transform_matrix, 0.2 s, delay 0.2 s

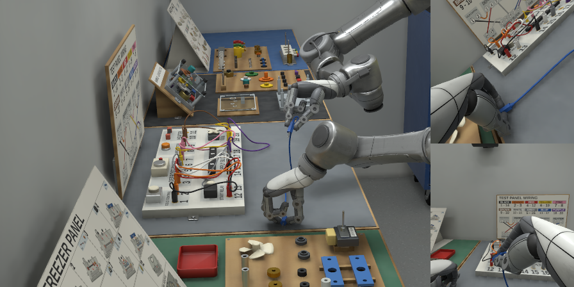R 532 149 181, 44 57 -69, 89 -21 40, 0, tips 17 40 135, 17 61 137, 7 49 68, -12 47 60. L 570 326 5, 1 0 -100, -98 21 -1, 1, tips 18 -38 123, 19 -64 124, 7 -47 80, -11 -44 71. Base. Camera 664 1783 734, 3 -94 -34, -100 -2 -5
right matrix: -0.079 0.892 0.444 0.532 0.795 -0.212 0.568 0.149 0.601 0.398 -0.693 0.181; gripper: 0.000; thumb: 0.017 0.040 0.135; index: 0.017 0.061 0.137; middle: 0.007 0.049 0.068; ring: -0.012 0.047 0.060
left matrix: -0.206 -0.979 0.006 0.570 -0.979 0.206 -0.004 0.326 0.003 -0.006 -1.000 0.005; gripper: 0.001; thumb: 0.018 -0.038 0.123; index: 0.019 -0.064 0.124; middle: 0.007 -0.047 0.080; ring: -0.011 -0.044 0.071
base: 0.000 0.000 0.000

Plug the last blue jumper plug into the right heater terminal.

right matrix: -0.079 0.893 0.444 0.532 0.795 -0.212 0.568 0.149 0.601 0.398 -0.693 0.181; thumb: 0.022 0.079 0.115; index: 0.026 0.018 0.114; middle: 0.007 0.048 0.068
left matrix: -0.206 -0.978 0.003 0.569 -0.978 0.206 -0.003 0.326 0.002 -0.004 -1.000 0.003; gripper: 0.000; thumb: 0.018 -0.044 0.121; index: 0.019 -0.058 0.122; middle: 0.007 -0.047 0.074; ring: -0.011 -0.044 0.066
